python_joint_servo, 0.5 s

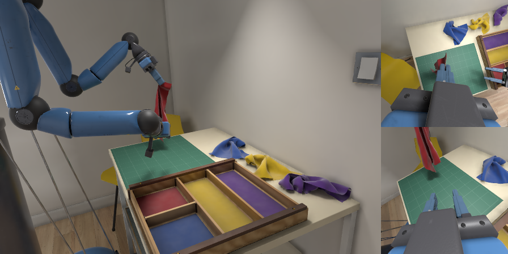R joints 9 -8 92 60 -70 -85, 464 -91 953, 41 76 -50, 88 -47 -1, 40. L joints -3 9 119 12 -98 -17, 554 143 1128, 48 -24 -84, -43 -90 1, 2. Torso joints 837. Base. Camera 195 -1021 1286, 37 88 -31, 91 -41 -7
right.servo_j([0.155, -0.143, 1.605, 1.050, -1.225, -1.490])
right.gripper.move(0.040)
left.servo_j([-0.054, 0.162, 2.077, 0.214, -1.706, -0.296])
left.gripper.move(0.002)
torso.move(0.837)
base.move(0.000, 0.000, 0.000)

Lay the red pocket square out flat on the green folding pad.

right.servo_j([0.129, -0.151, 1.528, 1.148, -1.160, -1.587])
left.servo_j([-0.007, 0.166, 2.073, 0.334, -1.740, -0.467])
left.gripper.move(0.003)
